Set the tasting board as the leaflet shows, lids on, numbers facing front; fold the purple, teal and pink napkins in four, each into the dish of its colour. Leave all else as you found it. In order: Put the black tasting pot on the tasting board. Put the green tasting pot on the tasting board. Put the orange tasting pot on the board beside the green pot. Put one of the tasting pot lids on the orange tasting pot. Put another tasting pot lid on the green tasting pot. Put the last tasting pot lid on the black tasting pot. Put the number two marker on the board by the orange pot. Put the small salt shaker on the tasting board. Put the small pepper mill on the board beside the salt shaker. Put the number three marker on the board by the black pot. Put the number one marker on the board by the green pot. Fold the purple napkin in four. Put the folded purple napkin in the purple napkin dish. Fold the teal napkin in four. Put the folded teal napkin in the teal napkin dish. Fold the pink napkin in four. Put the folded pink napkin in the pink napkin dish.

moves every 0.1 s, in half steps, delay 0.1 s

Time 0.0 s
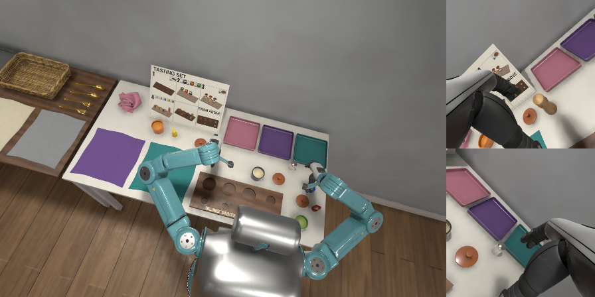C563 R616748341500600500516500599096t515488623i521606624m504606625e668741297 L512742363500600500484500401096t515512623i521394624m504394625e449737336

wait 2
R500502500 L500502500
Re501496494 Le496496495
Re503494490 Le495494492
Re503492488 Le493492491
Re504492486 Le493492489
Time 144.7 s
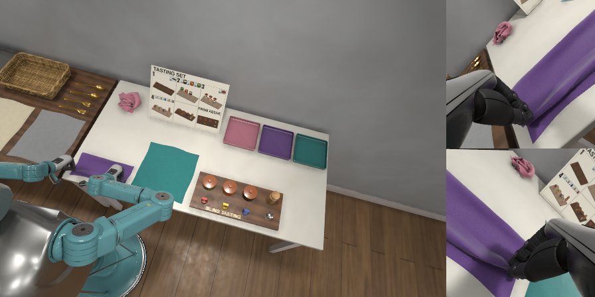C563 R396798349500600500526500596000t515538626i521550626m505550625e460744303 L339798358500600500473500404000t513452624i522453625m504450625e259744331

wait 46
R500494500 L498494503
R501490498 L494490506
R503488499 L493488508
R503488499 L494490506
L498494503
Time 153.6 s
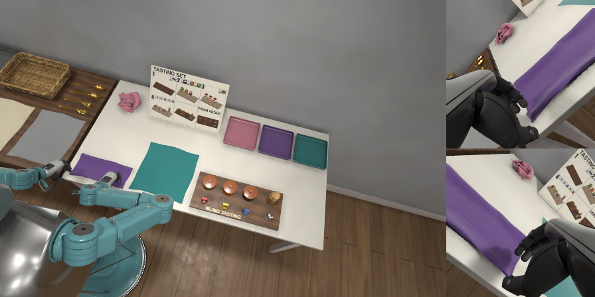C563 R394793338500600500526500596039t515520624i521574625m504574625e460747301 L335793349500600500474500404037t515479624i521427625m504426625e254743329

hold
R499500502500498500500t500503500i500499500 L503500502t500496500i500501500m500501500
R496502507500496500500t500507500i500496500m500498500 L509504505500504500500t501492499i500504500m500502500
R492508514500490500500t500505500i500495500m500495500 L519508511500510500500t500494500i500505500m500505500
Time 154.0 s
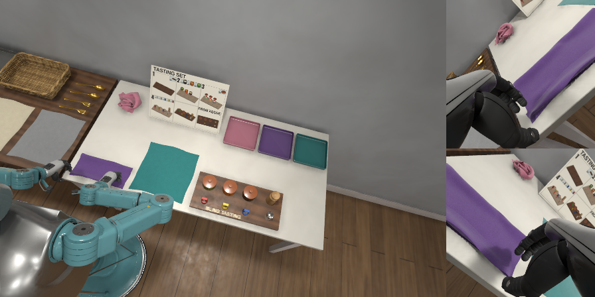C563 R394793338500600500525500597039t515520624i521574625m504574625e460747301 L335793349500600500473500404038t515479624i521426625m504426625e255743329

R484512523500482500500t500504500i500495500 L531512518500518500500t500496500m500505500
R480516530500478500500t500507500i500491500m500491500e497486517 L541514524500522500500t499493500i500508500m500509500
R478516533500476500500t500510500i500489500m500489500 L544516528500524500500t500496500m500506500
R481518528500478500500t500505499i500496499m500498500 L540518523500522500500t500494498i499505499m500502499
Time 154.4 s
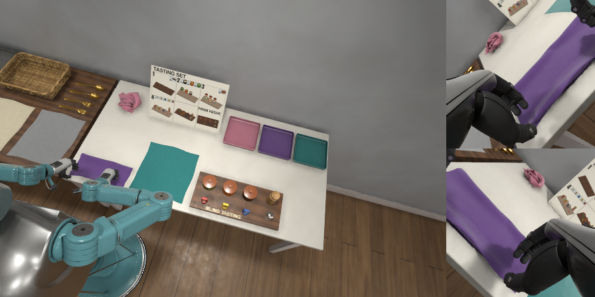C563 R390796343500600500513500599024t515528624i521566626m504567625e459745304 L342796353500600500461500408023t515472624i521433625m504434625e258744332

R486518520502484501500t500499500i500498500m500499500 L528518516501516498500t500500501i500501500m500502500
R491518511502490501500t500502500i500495500m500496500 L515520509501510498500t500498500i500504500m500505500
R494520506t500501501i500497501m500495500 L507522504t500499501i500503501m500504501
R499522502t500503501i500495500m500495500 L503522502t500496500i500504500m500505500
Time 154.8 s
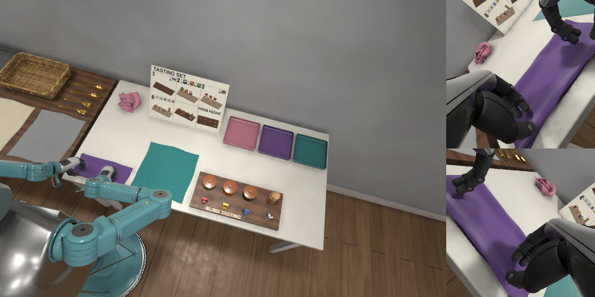C563 R387800347500600500502500600015t515531624i521560626m504562625e458744305 L348800357500600500451500413016t515469624i521438625m504438625e262744334

R500520500t500504500m500496500 L502518501t500496500i500505500m500505500
R500514500t500505500 L500512500t500496500
R500506500t500509497i500493498m500497499 L498506499t500496499i500503499m500502499
Rt499502500i500499500m500499500 Lt501488496i499508497m501504498
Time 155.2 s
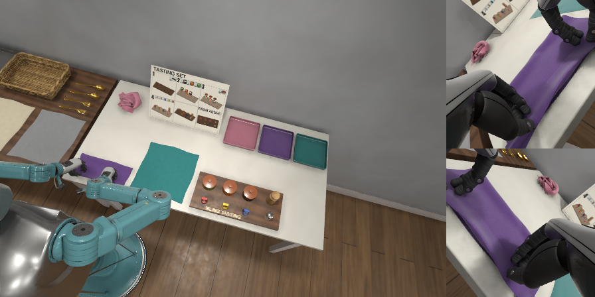C563 R387804347500600500502500600006t516536624i521557625m504557625e458746304 L348804357500600500451500413007t515465624i521443625m504443625e262745333

Lt501487496i499508497m501504498
Lt501490497
hold
Lt501496499
Lt500498499i500503499
R499500495 L499500495t500499500m499500501
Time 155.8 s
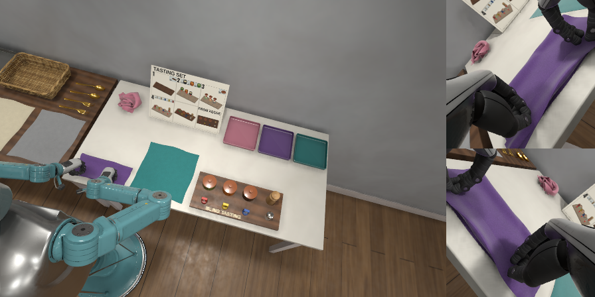C563 R387804347500600500502500600004t515537624i521556625m504556625e458746304 L348804357500600500451500413000t515457622i520447624m505447623e262745333

R497500489 L497500489t501500500i500502500
R496500484 L496500484t500505502i501497501m500497502
R494500483 L496500484t500505502m500497501
R496500484 L496500484e496498500
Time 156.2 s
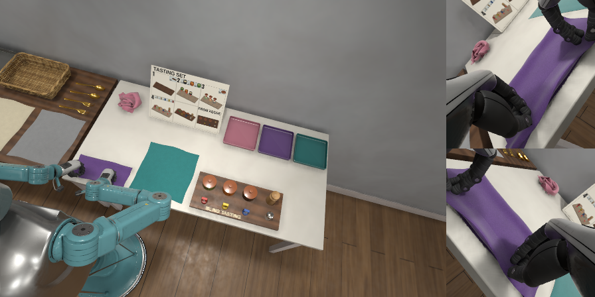C563 R387804345500600500502500600004t515537624i521556625m504556625e458746304 L347804354500600500451500413000t515460623i521446625m504446625e262746332

R496500486 L496500486
R498500492 L498500492
hold
hold
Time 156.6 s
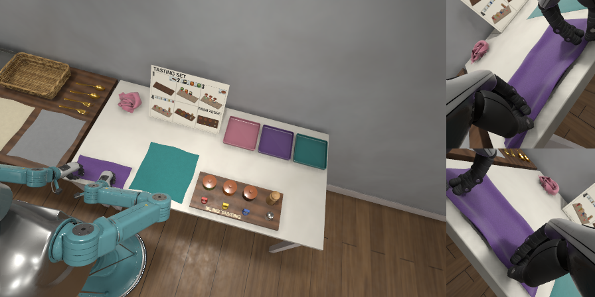C563 R386803343500600500502500600004t515537624i521556625m504556625e457748303 L346804352500600500451500413004t515463624i522444625m504444625e261746332

hold
R500492500e502492508 L500490500
R501480503t500498500i500503500m500503500 L501480503t500503500i500497500m500497500
R507468511500504500500t500496500i500505500m500504500 L499468513500494500500t500504500i500496500m500496500
R516464524500508500500t500498500i500503500m500502500 L496466526500488500500t500502500i500498500m500497500
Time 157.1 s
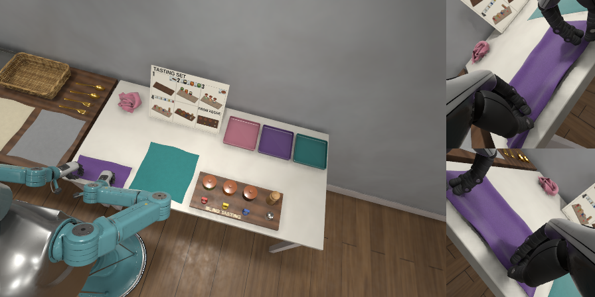C563 R386802343500600500502500600005t515537624i521556625m504557625e458746304 L346802352500600500451500413005t515463625i522443625m504444625e261745332

R528478540503514499500t500493500i500507500m500506500 L497478545503478499500t500507500i500494500m500493500
R537494552503520499500t500498500i500502500m500502500 L497492561504470498500t500503500i500498500m500497500
R538502553503520499500t500493500i500507500m500507500 L495500560503470499500t500508500i500493500m500493500
R532500544503516499500t500498500i500501500m500502500e503490506 L493502551503476499500t500502500i500498500m500499500
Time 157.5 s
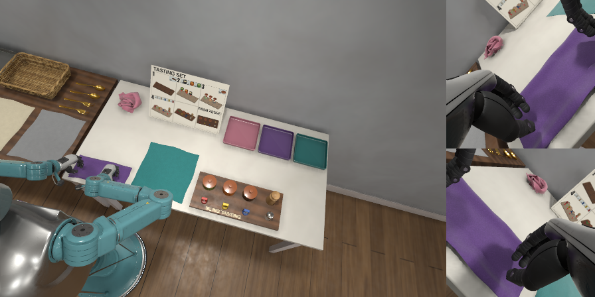C563 R391797350500600501512499599016t515531624i521562625m504562625e459744305 L346797361501600501465502406016t515469625i522438625m504437625e263745334

R521500531503512499500t500493500i500507500m500507500e503492506 L496502537504484500500t500507500i500493500m500494500
R514500520503508499500t501490500i500510500m500510500e500496504 L498500522503490499500t500510500i500489500m500490500
Rt501486500i500514500m500514500 L499500509t500514500i500486500m500486500
R501500503 L501500503500498500500
